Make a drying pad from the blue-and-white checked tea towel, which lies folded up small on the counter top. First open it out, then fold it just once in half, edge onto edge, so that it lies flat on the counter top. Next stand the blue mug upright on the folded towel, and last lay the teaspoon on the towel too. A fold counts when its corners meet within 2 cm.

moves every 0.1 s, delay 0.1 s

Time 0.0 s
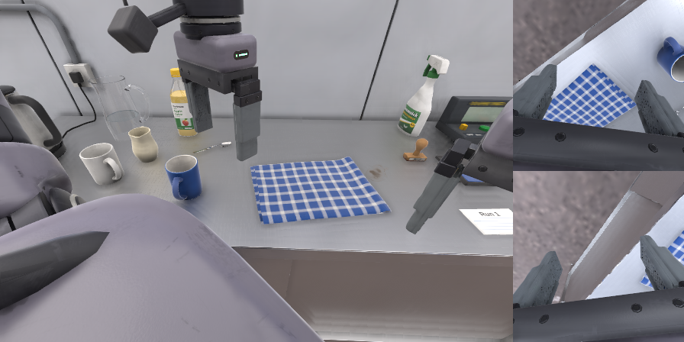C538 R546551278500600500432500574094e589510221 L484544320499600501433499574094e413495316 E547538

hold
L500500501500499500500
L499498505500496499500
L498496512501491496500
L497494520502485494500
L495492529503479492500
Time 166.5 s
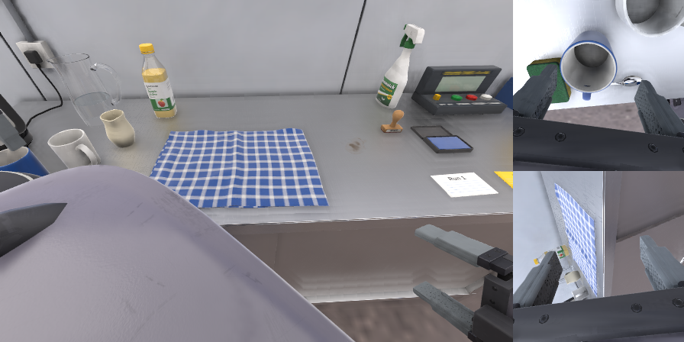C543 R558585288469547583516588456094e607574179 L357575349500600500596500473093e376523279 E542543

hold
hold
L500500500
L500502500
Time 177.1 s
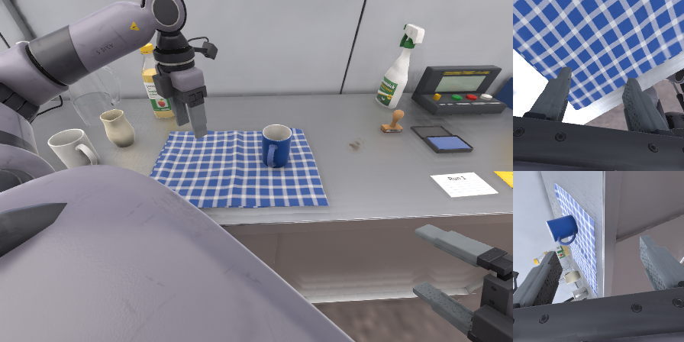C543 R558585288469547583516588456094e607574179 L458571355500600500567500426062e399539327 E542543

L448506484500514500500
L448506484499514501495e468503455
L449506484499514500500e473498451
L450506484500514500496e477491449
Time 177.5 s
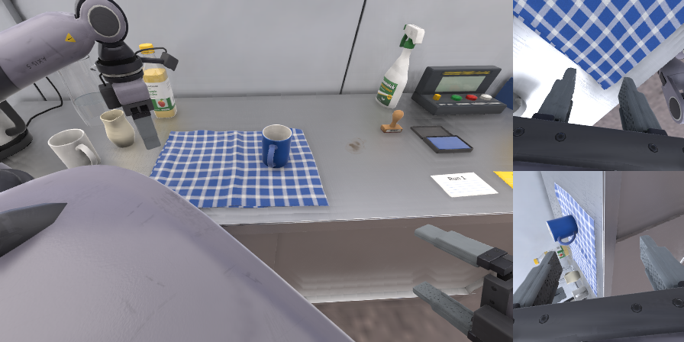C543 R558585288469547583516588456094e607574179 L436573349500600500551500414052e384540309 E542543

L449506484500513501500e480480444
L448505484500514501495e487475446
L447505484500514501500e491483448
L449505484501514500495e495497455
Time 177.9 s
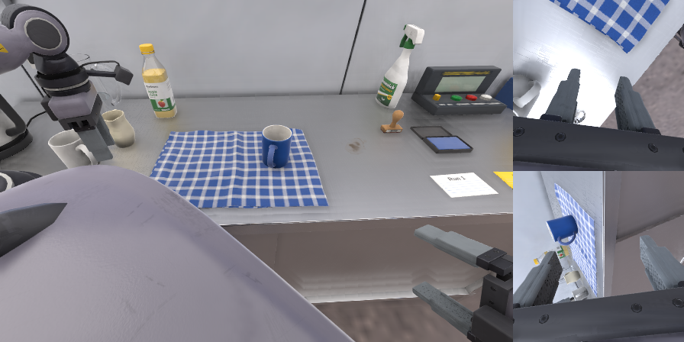C543 R558586288469547583516588456094e607574179 L415576342500600499533499406043e375533286 E542543

L448506484500514500500e497503460
L449506484500514501496e499506466
L448509485500513501500
L449513487500511501500
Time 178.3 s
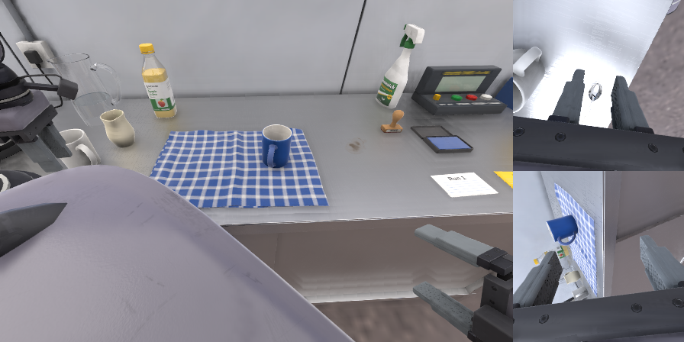C543 R558585288469547583516588456094e607574179 L393579336500600500513500401034e374533269 E542543

L450519490
L452522492500502500497
L455523493e500511494
L461522495
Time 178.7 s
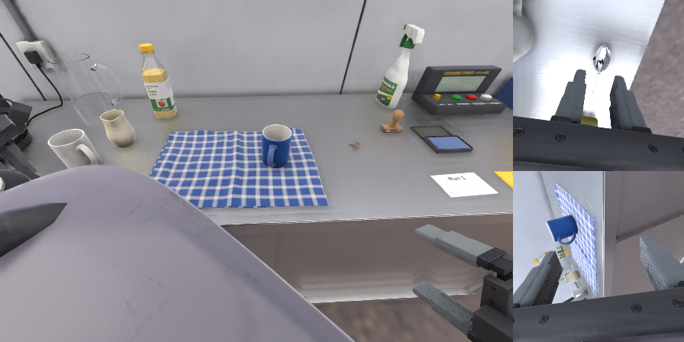C543 R558585288469547583516588456094e607574179 L373587332501600500506500400031e374536260 E542543

L467519496500500501500
L475515497
L486508498
L495503499500500501503
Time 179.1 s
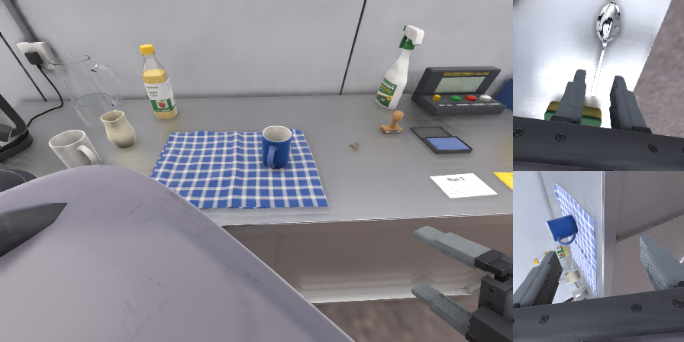C543 R558586288469547583516588456094e607574179 L360595330500600500506500400031e374540260 E542543

hold
L500499500
L500499501500500500496
hold
